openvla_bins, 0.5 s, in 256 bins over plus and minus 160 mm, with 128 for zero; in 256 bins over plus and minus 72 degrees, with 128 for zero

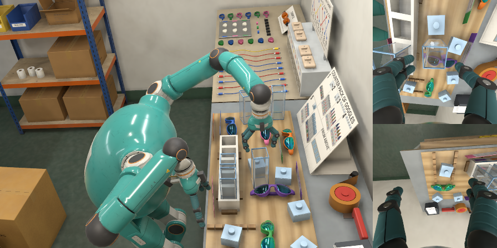R 52 250 1242, 35 76 55, 9 -61 79, 126, tips 0 -75 146, 12 74 147, -12 74 147. L 280 81 1514, 11 79 61, 99 -10 -4, 81, tips 0 49 145, 12 -49 146, -12 -49 146. Base. Camera 1220, -11 -79 -60

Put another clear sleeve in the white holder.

128 128 128 128 128 128 255 128 128 128 128 128 128 128 128 128 131 150 146 128 128 128 165 128 128 128 128 128 128 128 128 128 128 128 128
